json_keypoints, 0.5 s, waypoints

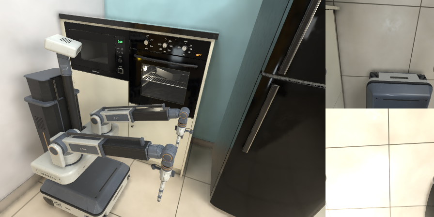R 683 -170 645, 0 0 -100, 0 100 0, 126, tips 0 -75 146, 12 74 147, -12 74 147. L 683 170 683, 0 0 -100, 0 -100 0, 126, tips 0 75 145, 12 -74 147, -12 -74 147. Camera 768 -725 1422, -22 85 -47, 95 30 11
{"right": {"points": [682.9, -170.0, 765.0, 682.8, -242.7, 644.8, 682.8, -96.6, 645.2], "thumb": [0.0, -74.9, 145.6], "index": [11.5, 73.6, 146.7], "middle": [-11.5, 73.6, 146.7]}, "left": {"points": [683.5, 169.9, 803.5, 683.3, 96.8, 683.5, 683.3, 242.9, 683.5], "thumb": [0.0, 75.2, 145.4], "index": [11.5, -74.1, 146.5], "middle": [-11.5, -74.1, 146.5]}}

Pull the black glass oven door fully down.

{"right": {"points": [666.2, -142.1, 803.5, 666.4, -186.8, 675.5, 667.8, -61.7, 694.3], "thumb": [0.0, -61.8, 145.3], "index": [11.5, 60.4, 146.5], "middle": [-11.5, 60.4, 146.5]}, "left": {"points": [669.7, 169.9, 760.5, 672.0, 97.1, 640.3, 672.0, 243.2, 640.6]}}
